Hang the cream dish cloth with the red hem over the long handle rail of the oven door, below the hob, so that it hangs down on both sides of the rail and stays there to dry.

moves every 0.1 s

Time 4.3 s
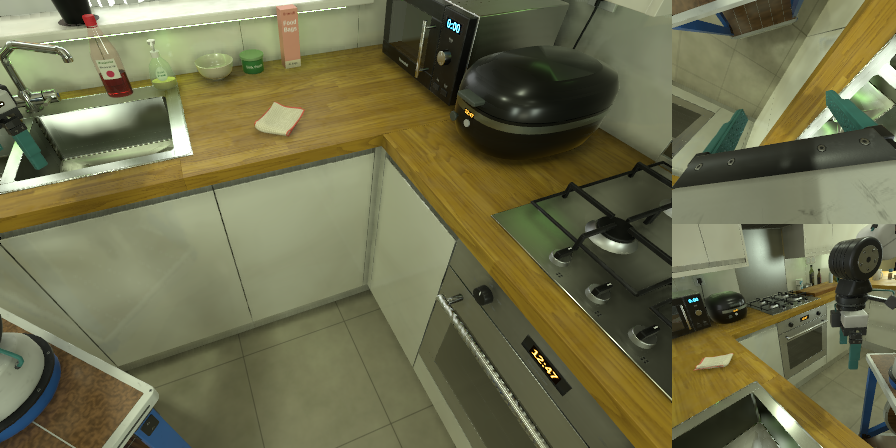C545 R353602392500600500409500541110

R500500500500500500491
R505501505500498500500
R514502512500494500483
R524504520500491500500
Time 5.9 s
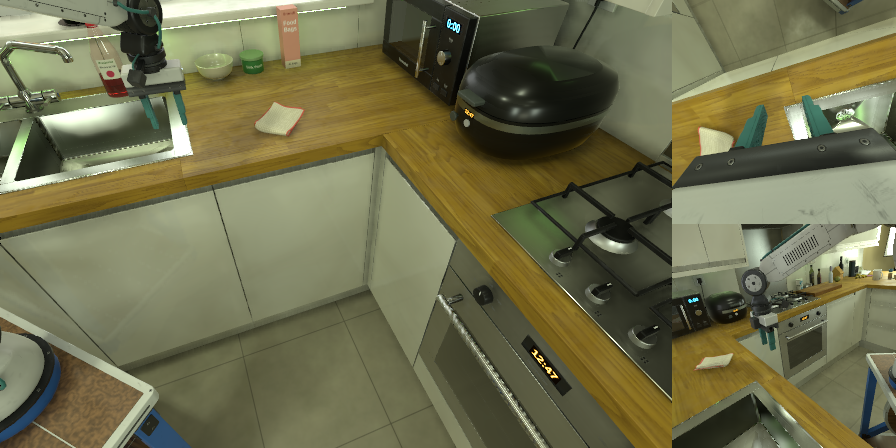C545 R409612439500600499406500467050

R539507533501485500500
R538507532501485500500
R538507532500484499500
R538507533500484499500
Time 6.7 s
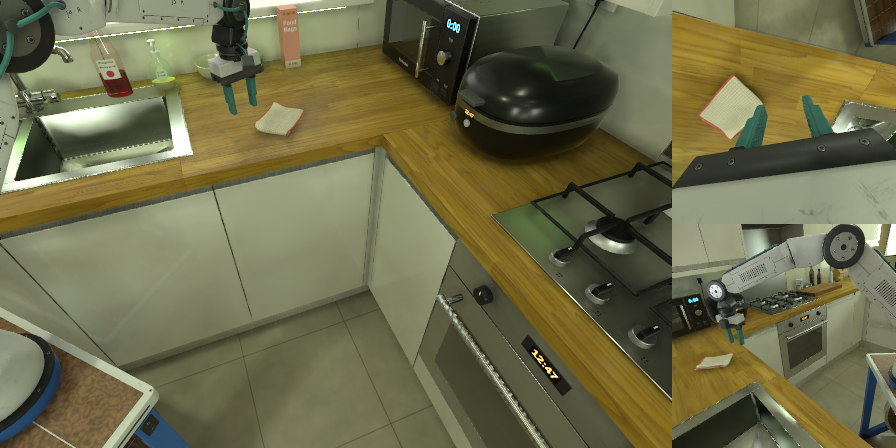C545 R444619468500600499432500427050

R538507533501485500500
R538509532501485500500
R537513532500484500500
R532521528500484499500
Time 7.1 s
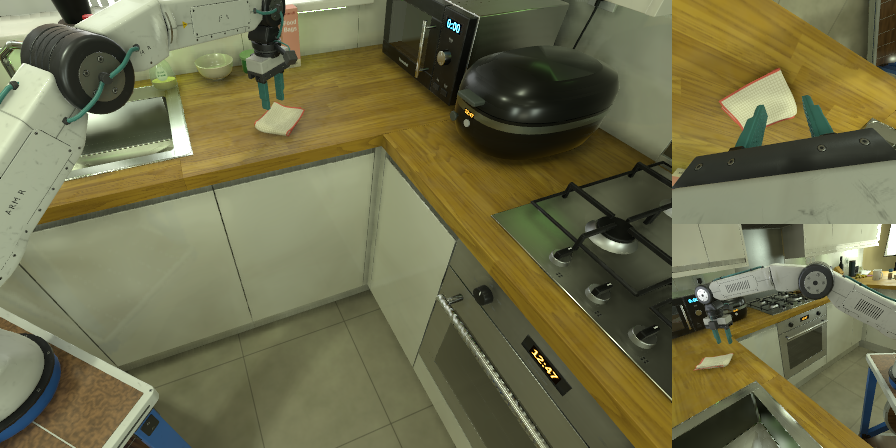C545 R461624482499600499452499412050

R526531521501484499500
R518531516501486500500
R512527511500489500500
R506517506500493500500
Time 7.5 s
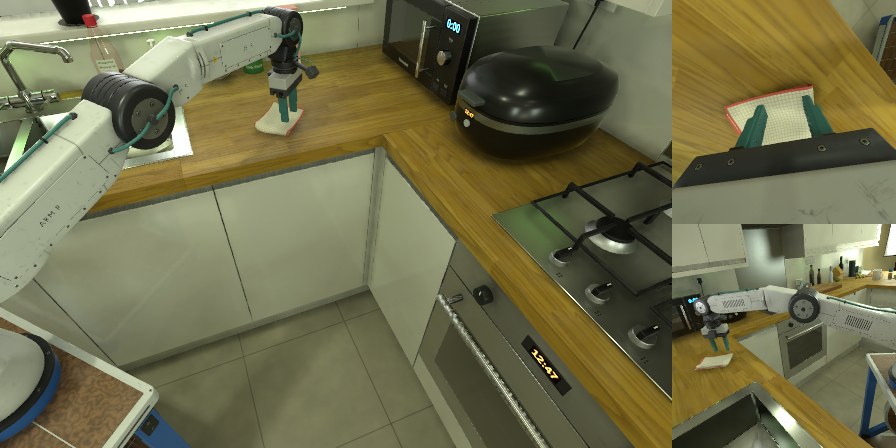C545 R468636488500600500470499405050

R503506502
hold
hold
hold
R500501500
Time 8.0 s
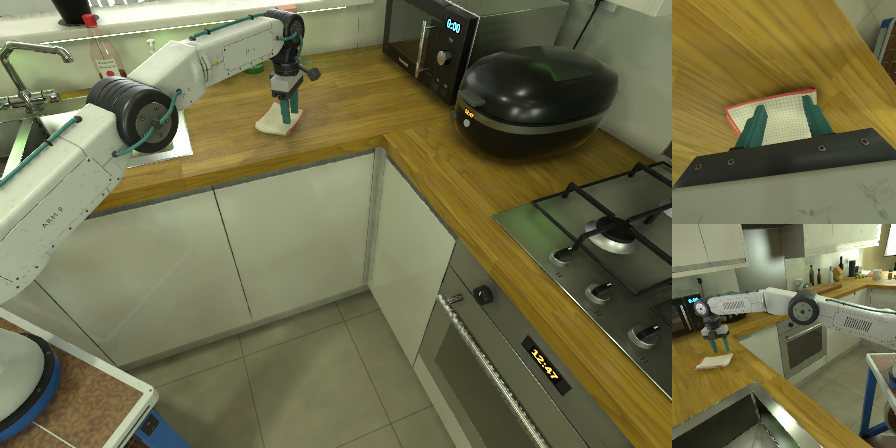C545 R469637489500600500471500404050

R501503500
R501505500
R501505500
R501504500500501500500
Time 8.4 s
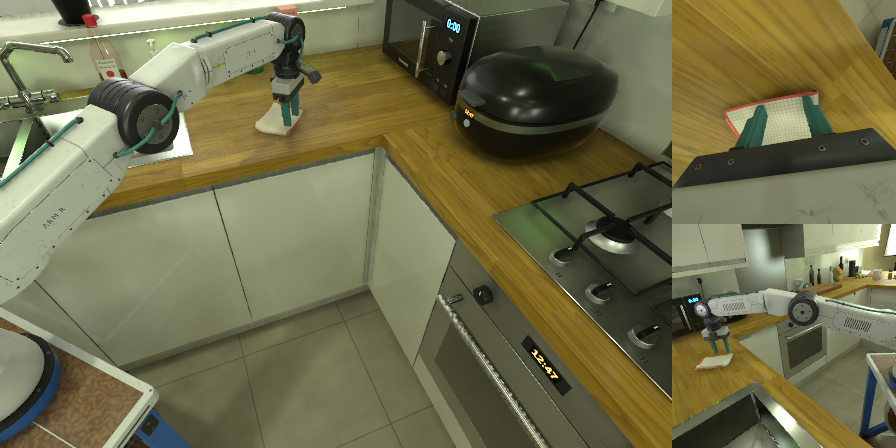C545 R469639489500600500470500405050

R501504499
R501505499500501499500
R501504499
R501504500
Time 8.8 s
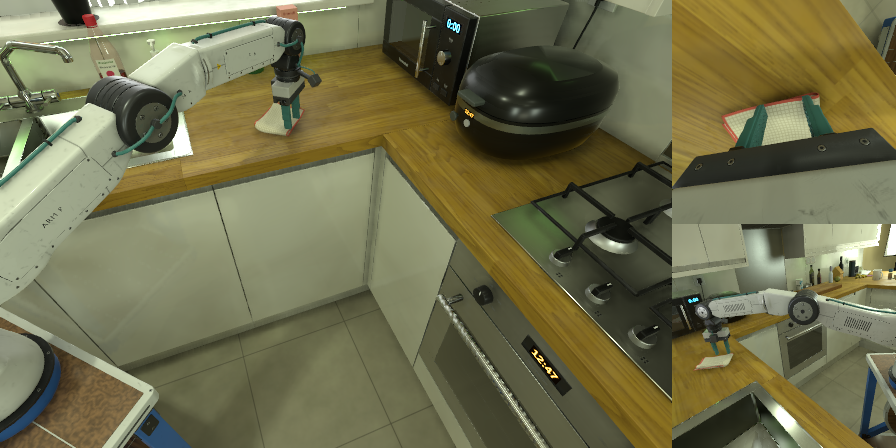C545 R469641488500600500469500405050

R502505500500501500500
R501505499
R500505499
R500505500
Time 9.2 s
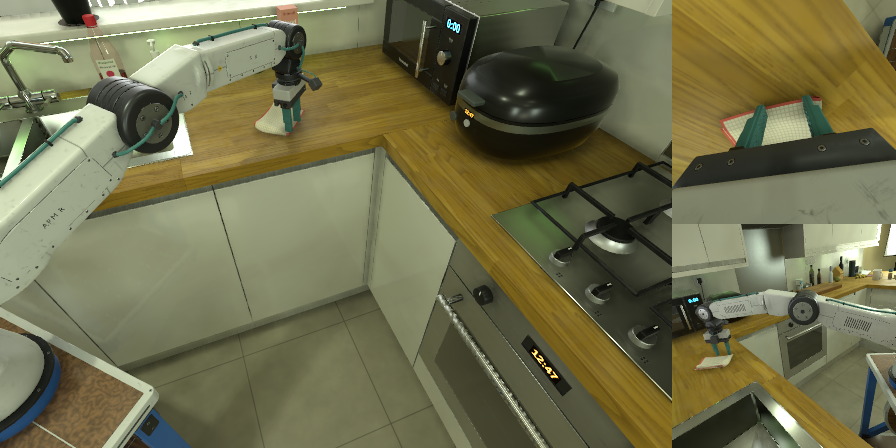C545 R470643488500600500468500405050

R500506500
R500505500
R500505500
R500506500
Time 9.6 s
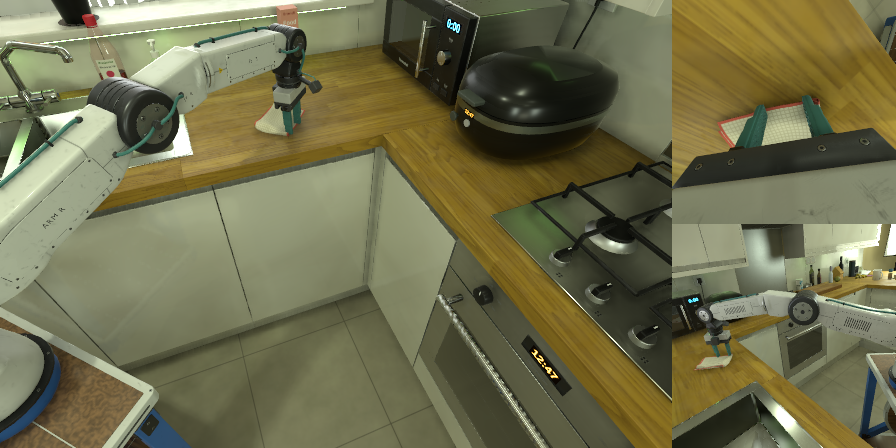C545 R470645488500600500468500405050

R500500500
hold
hold
hold
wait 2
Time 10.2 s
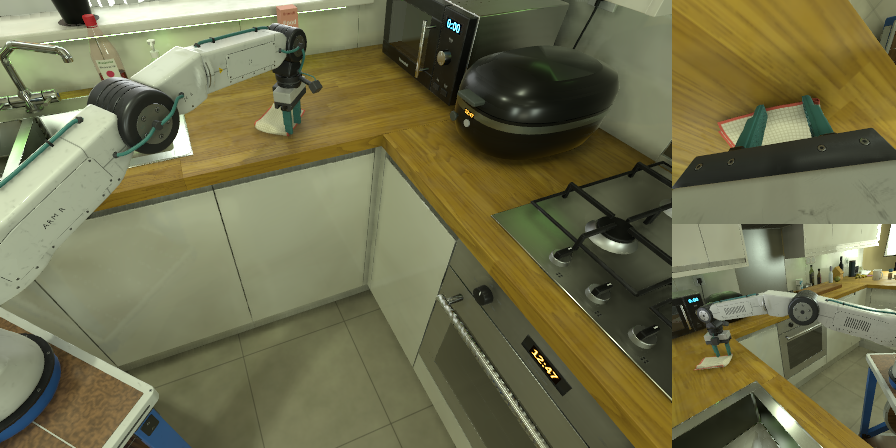C545 R470645488500600500468500405050

R499501498
R497501495
R494501491
R492501487
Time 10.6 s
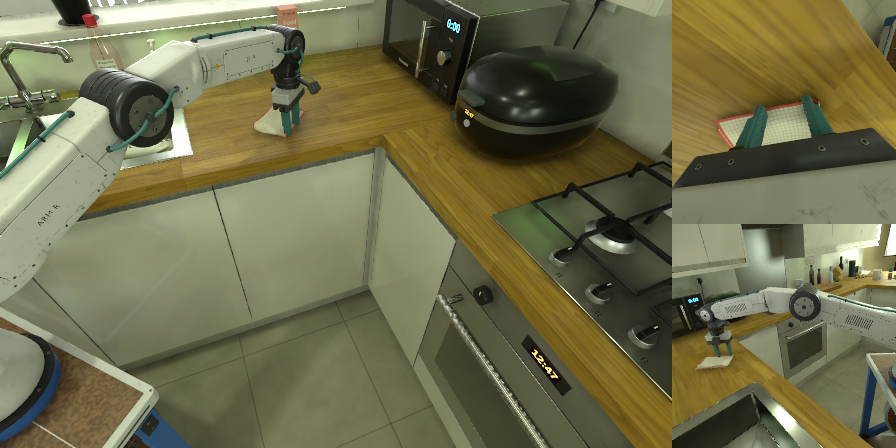C545 R468645486500600500468500405050

R490501484
R489501482
R490501484
R492501487
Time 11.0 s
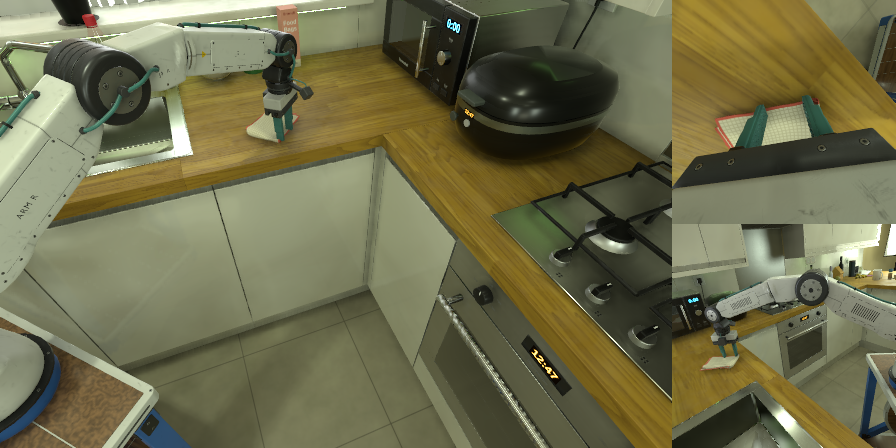C545 R464645479500600500468500405050

R495499493
R498496497
R500490500
R501484502
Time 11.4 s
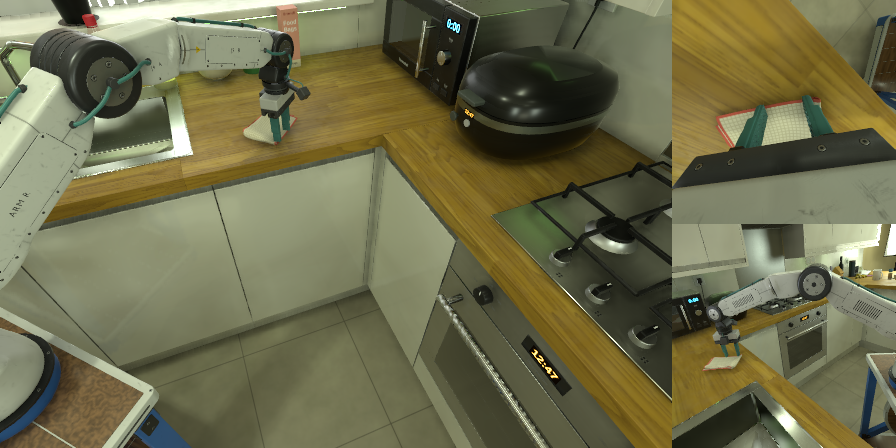C545 R463643477500600500468500405050

R504485512
R507488522
R507495526
R506498524
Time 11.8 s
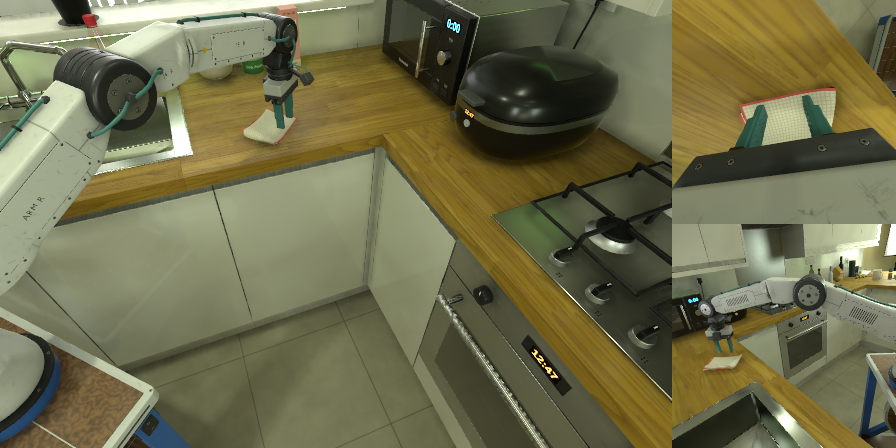C545 R465637485500600500468500405050

R504501514
hold
hold
hold
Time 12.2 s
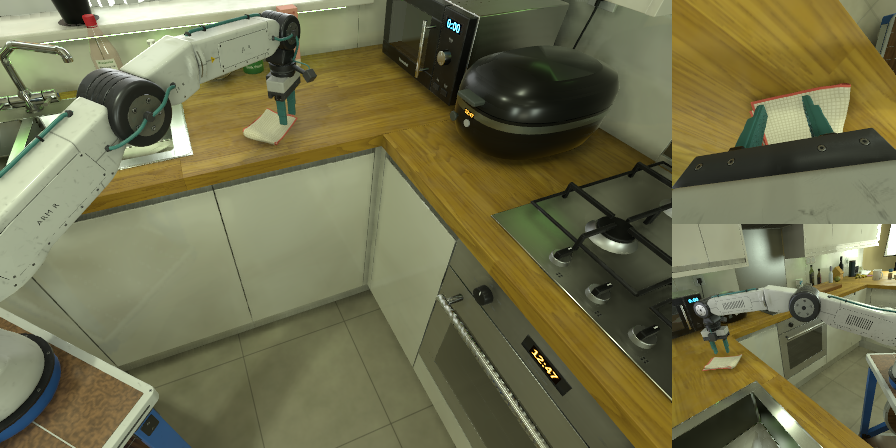C545 R466638489500600500468500405050

hold
R500501500
R501503500
R501505500
R501505500
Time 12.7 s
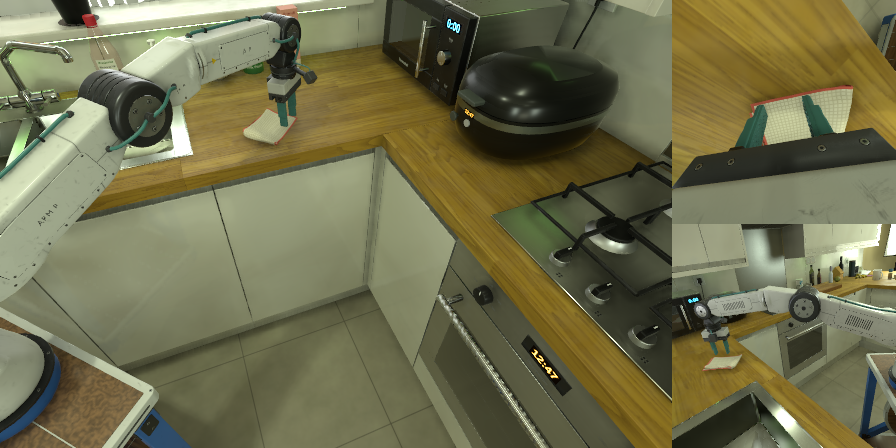C545 R467639489500600500468500405050

R501504501
R501504500501500501500
R501504500
R502503500
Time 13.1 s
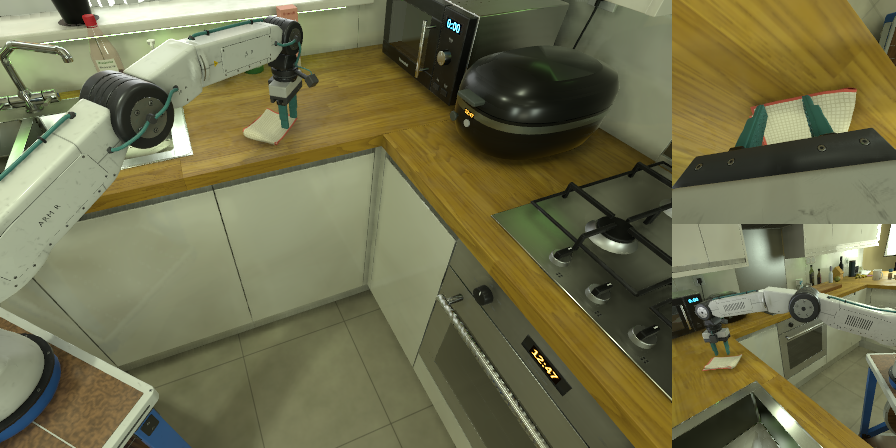C545 R467641489499600501468500405050

R501505500
R501504500
R501504500
R501505500
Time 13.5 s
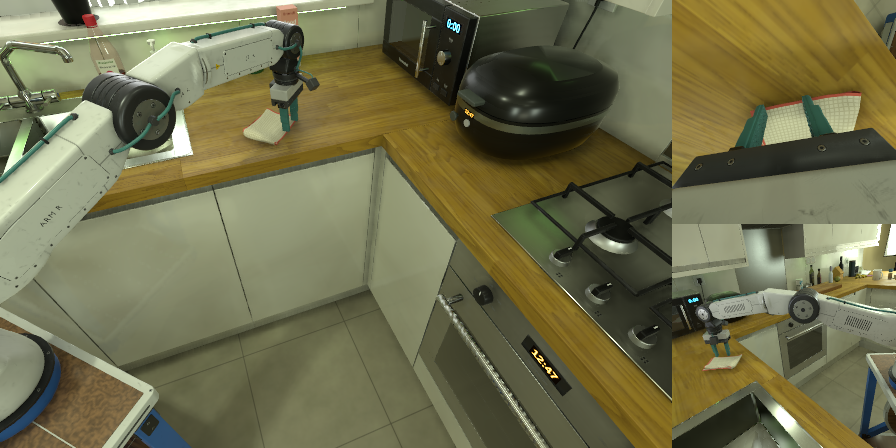C545 R468643489499600501468500405050

R500505500
R499506500
R500505500
R500505500
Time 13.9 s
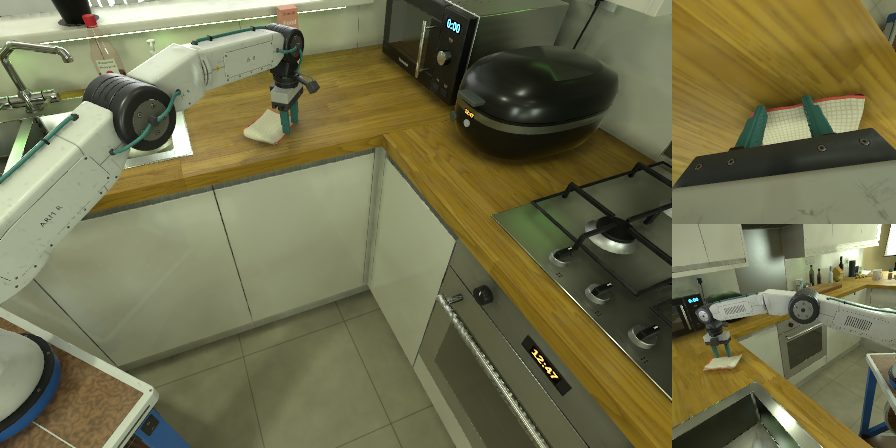C545 R468645489499600501468500405050

R500500500
hold
hold
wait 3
R500501500500500500490
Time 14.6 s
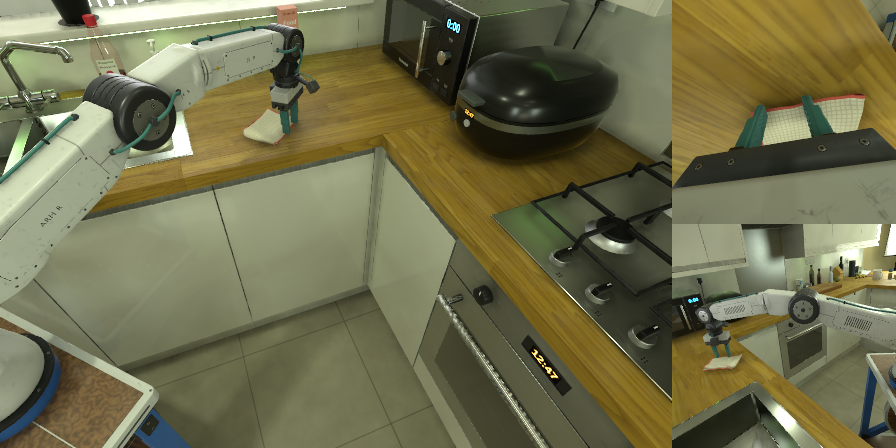C545 R468645489499600501468500405050

R500502500500500500490
R500502499500500500490
R500502499500500500490
R500502499500500499490
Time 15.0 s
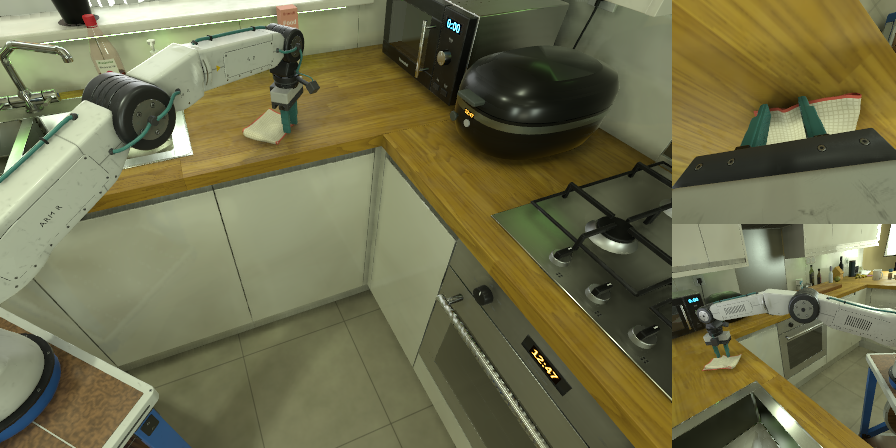C545 R468645489499600501468500405040

R499502499500500499490
R499502498
R499502498500500500490
R500502499500500500490
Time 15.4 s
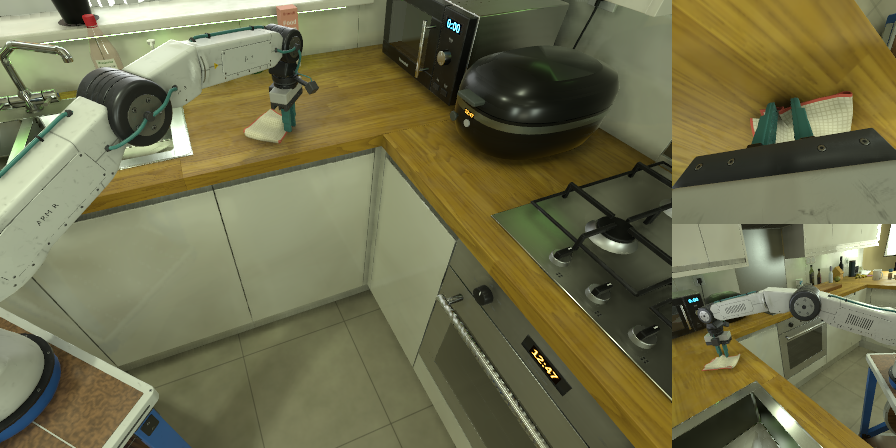C545 R467645488500600501468501405020

R500502499500500500490
R499502498500500500490
R499503499500500500495
R500503499500500500495
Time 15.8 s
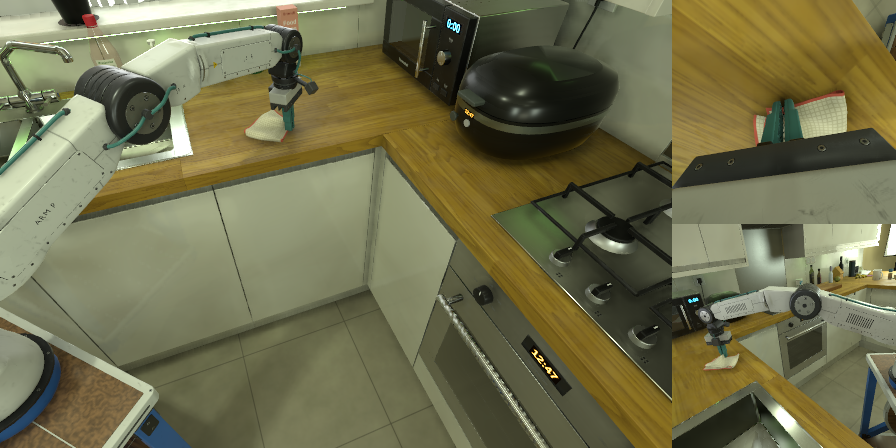C545 R467645488500600501468501405004

hold
hold
R498492498
R495480496499500500490
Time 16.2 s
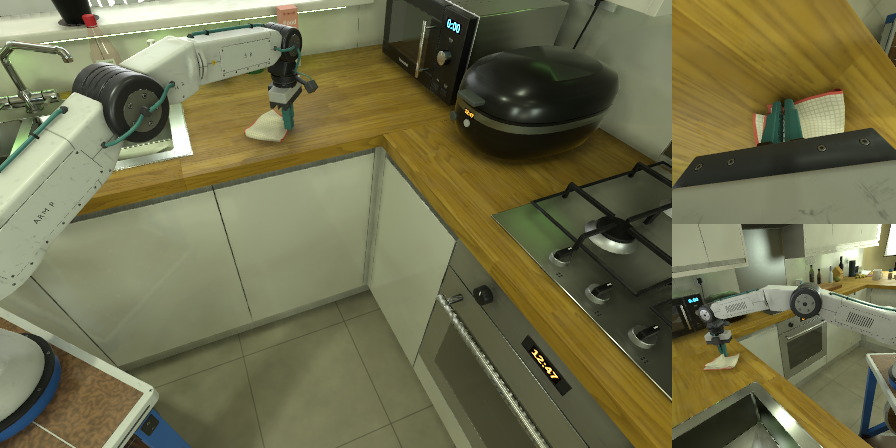C545 R467642487500600501468501405004

R493466494
R491458492
R490451490
R489449489
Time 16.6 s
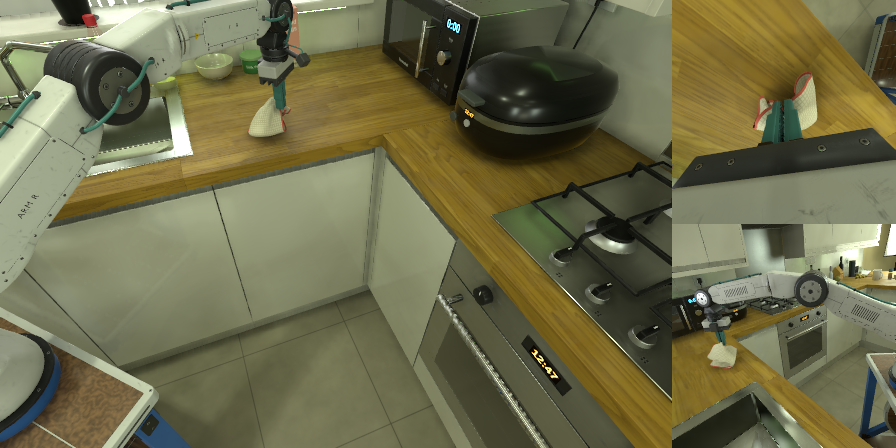C545 R463623483500600500468500405004

R490448487
R492448485
R494449482500501500500
R496450479
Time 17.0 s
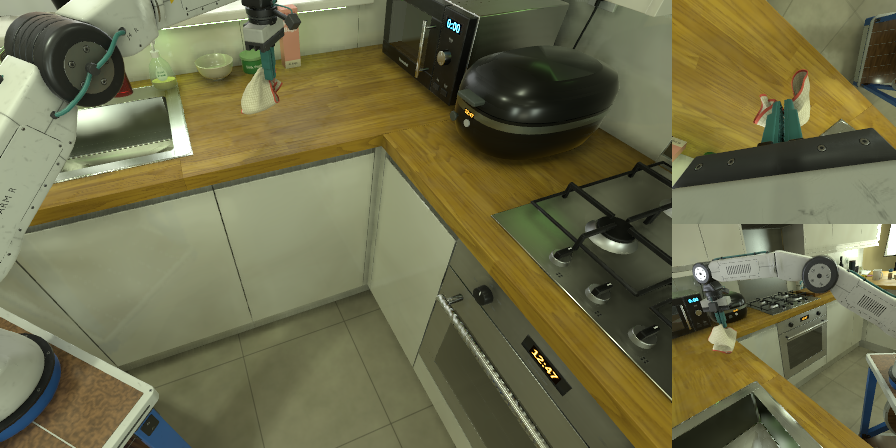C545 R459600476500600501467501405004

R497451475500501500500
R499453473500502499500
R500453471
R502455470500502499500
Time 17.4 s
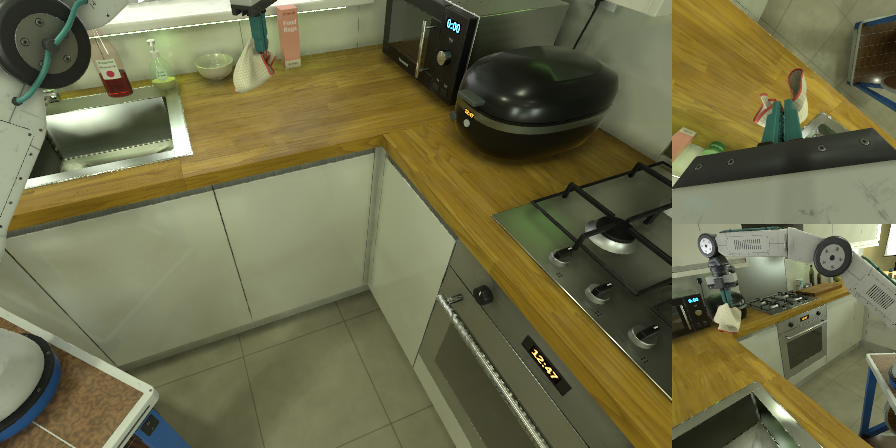C545 R459579464502600501466502406004

R505457469501503499500
R508458467501503498500
R518464465501504497500
R527472465501505497500
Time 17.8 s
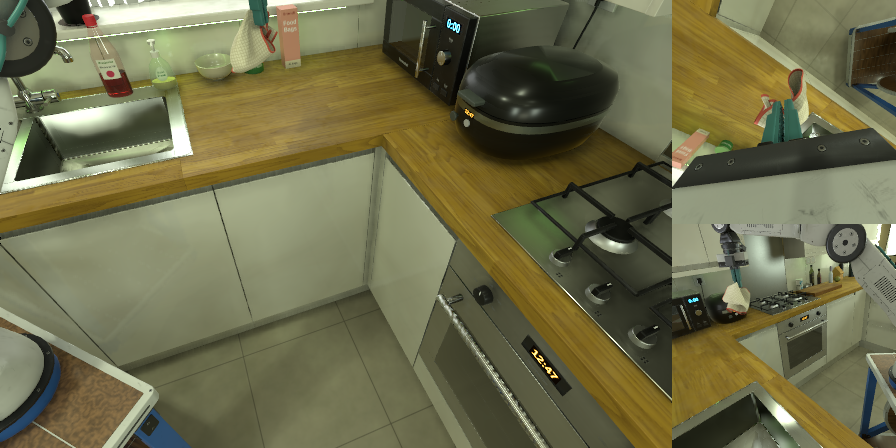C545 R465562449505600503460505408004

R536482466501506497500
R541490467502507496500
R544498467502507495500
R543501466502507495500
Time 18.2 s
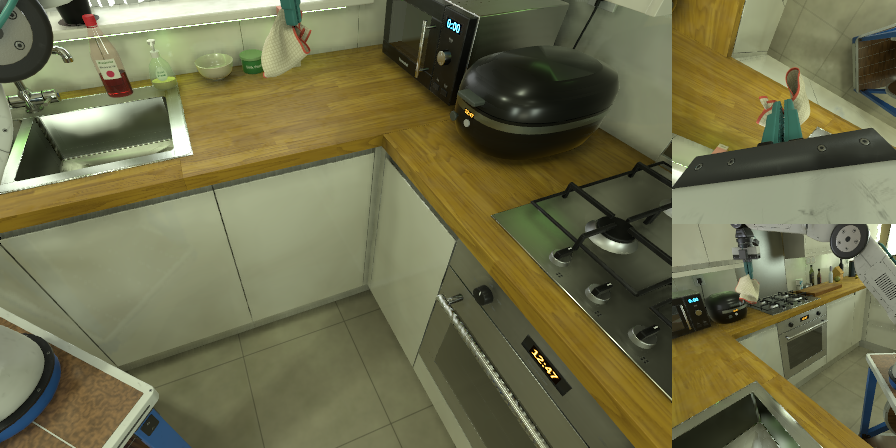C545 R483559434512599505452510413004

R541504465501507495500
R539507462501507495500
R535510459502507496500
R532511457502507496500
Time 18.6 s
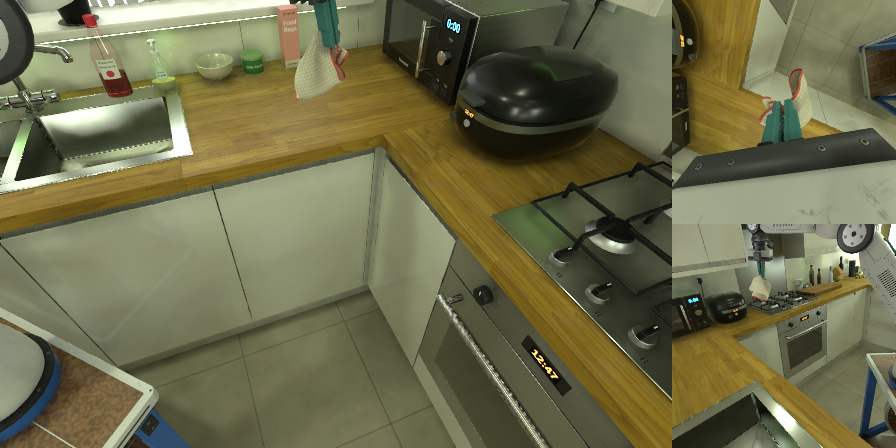C545 R500562416518598506443515419004

R529512456502507496500
R527514455502507496500
R527514455502507495500
R527514455501507495500
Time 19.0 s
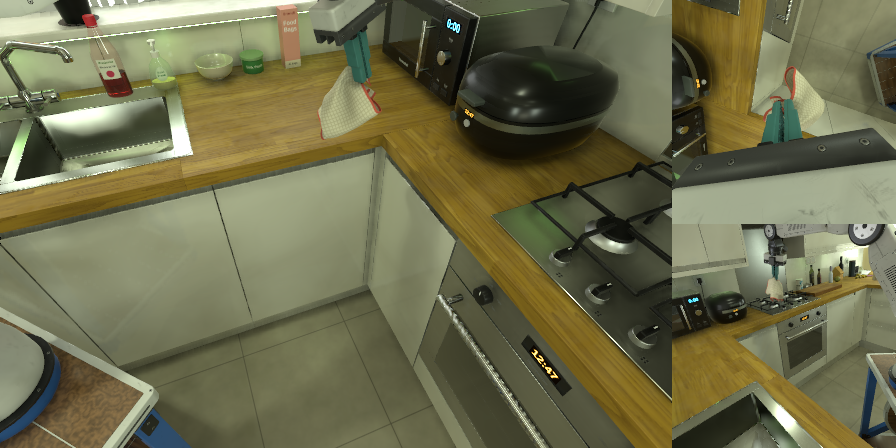C545 R512569396525596507436522426004

R527513455501507496500
R528513455502506496500
R528514455502506496500
R527514455501507496500
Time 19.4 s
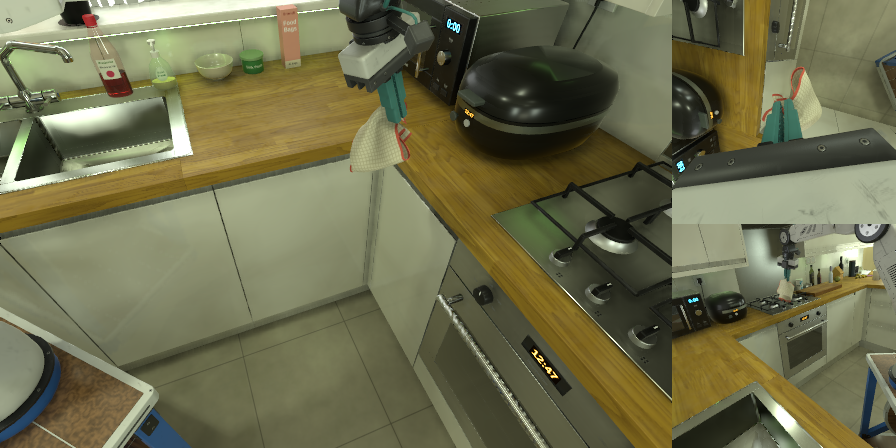C545 R524575375531595506431527433004

R527514455501507496500
R527514455502507496500
R527514454502507496500
R527514455501507495500
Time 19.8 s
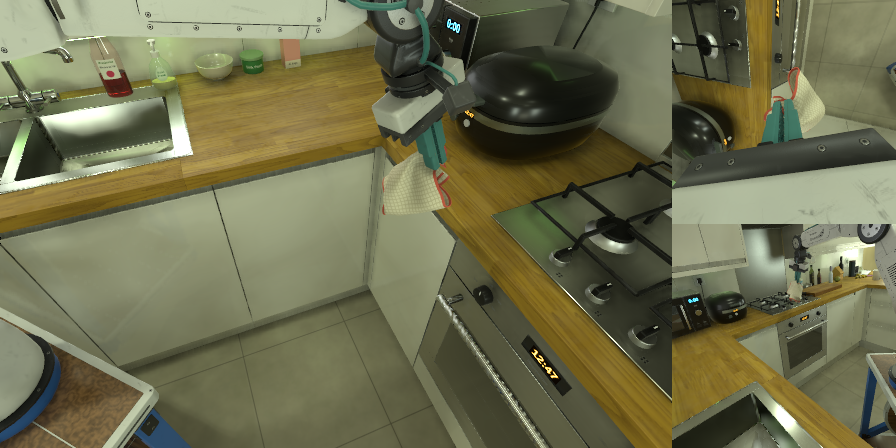C545 R536581355538592505426533442004

R527514455501507495500
R527514455502506496500
R527513455502506496500
R526513456501507496500
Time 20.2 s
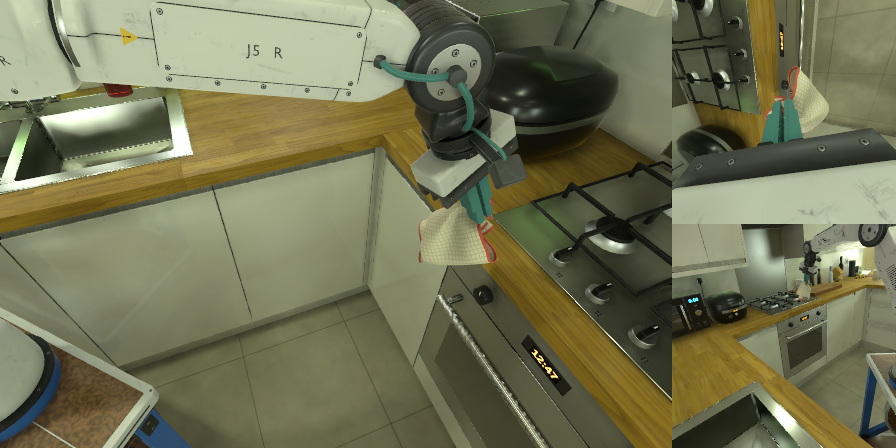C545 R548588335544590503423539450004

R523512460501506496500
R521511465501505497500
R517508471501504497500
R514507477501504498500
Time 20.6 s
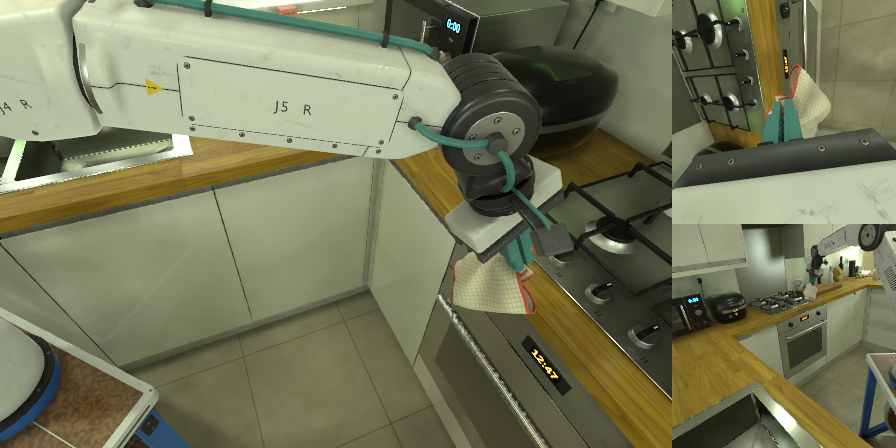C545 R557592320548588502421544456004

R510505482501503498500
R508504488
R504502493500501499500
R501501498
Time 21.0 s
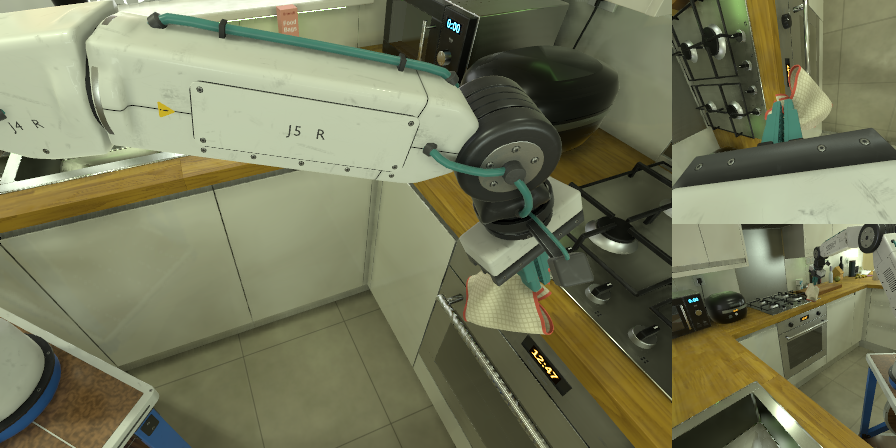C545 R560594315549587501421545458004

hold
hold
hold
hold
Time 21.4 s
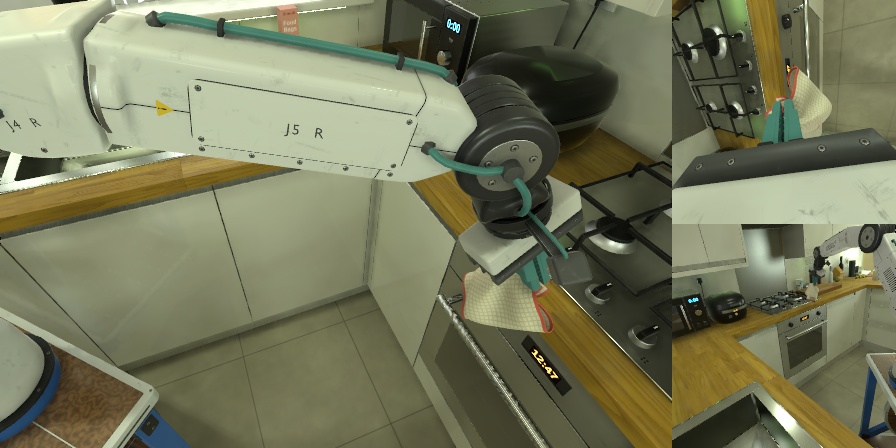C545 R560594315549587501421545458004

hold
hold
hold
hold
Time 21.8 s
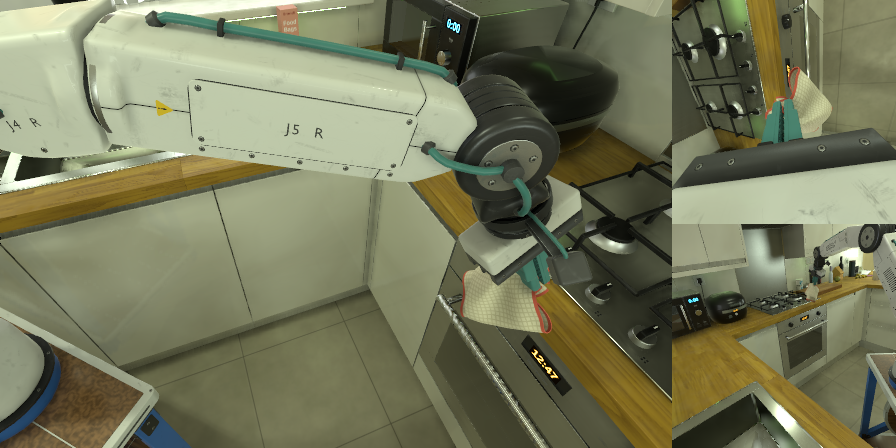C545 R560594315549587501421545458004

hold
hold
hold
hold
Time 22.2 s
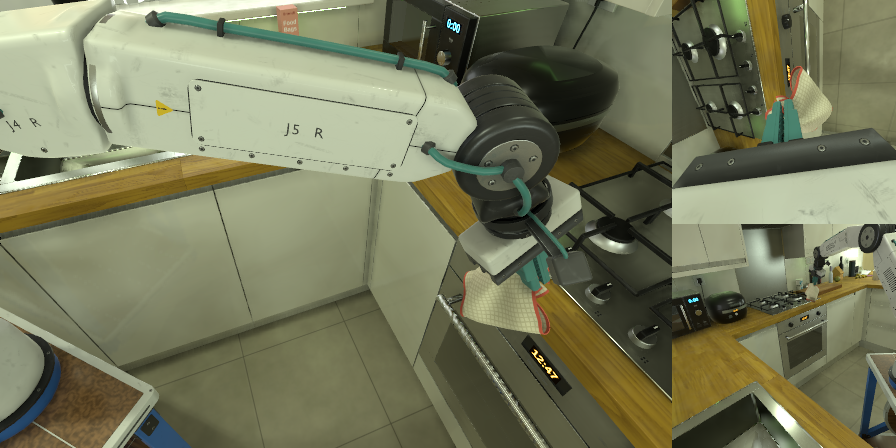C545 R560594315549587501421545458004

hold
hold
hold
R500481500491487486500
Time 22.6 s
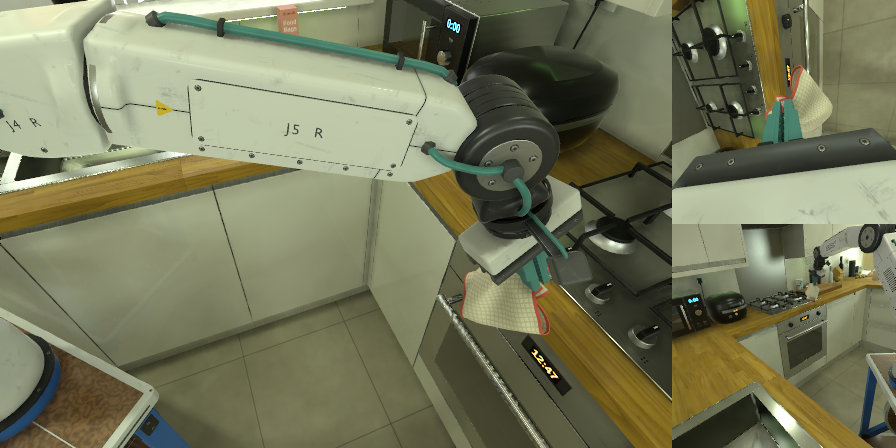C545 R560593315552586501424547455004

R500461500481473473500
R498449499473470469500
R500453499469472470500
R499458501469477471500
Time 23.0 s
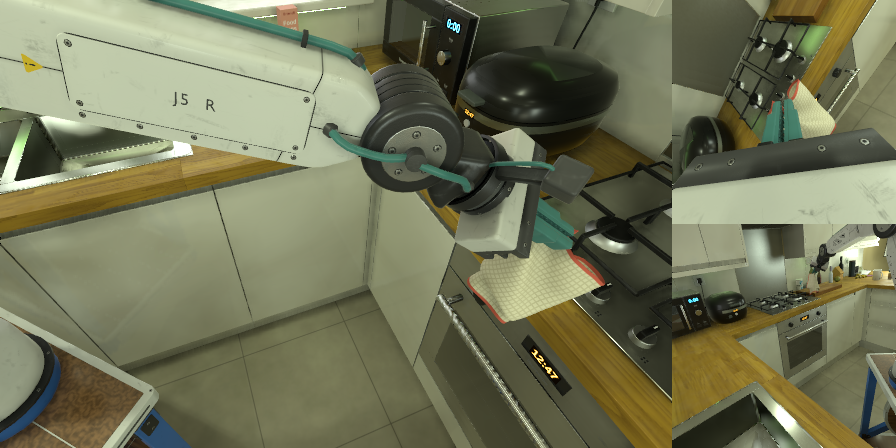C545 R560572315584554501475540412004

R500480500472483474500
R501550501483490484500
R501609500
R500555500
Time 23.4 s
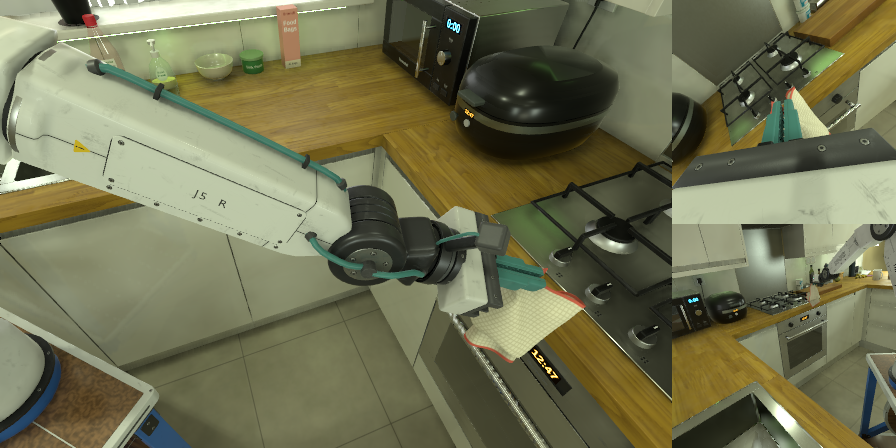C545 R560597315592538502493524403004

R499453500
R498405500
R500471500
R500565500
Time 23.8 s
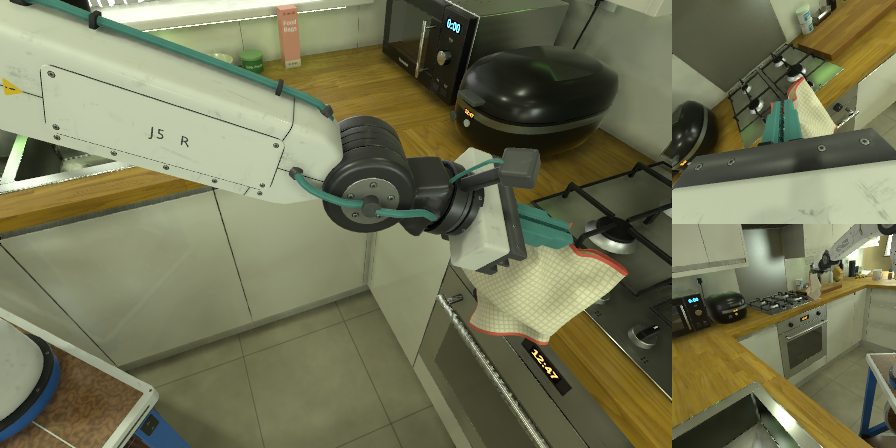C545 R560578315593538502493524403004

R502595500502501501500
R500517500509505508500
R499451501518509517500
R497462500525515523500
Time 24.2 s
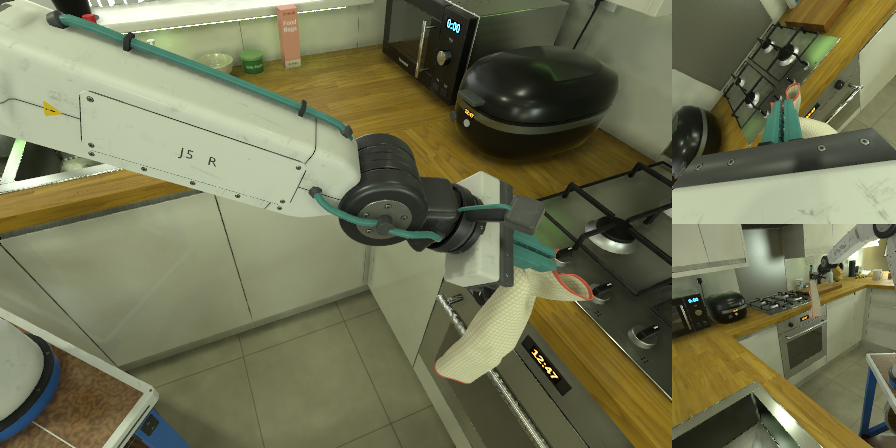C545 R560582316585552502477540411004

R500504499527521526500
R501522500527525526500
R500524500524526526500
R499520500518523522500
